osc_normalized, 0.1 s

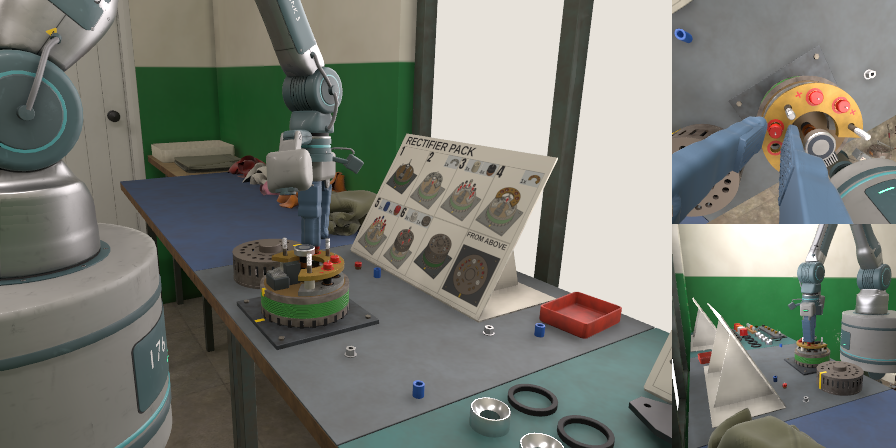R 381 247 124, -2 -11 -99, -41 -91 10, 20. Camera 328 -632 399, 10 96 -27, 99 -11 0

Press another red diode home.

[0.007, 0.012, -0.002, 0.013, 0.014, -0.015, 0.56]
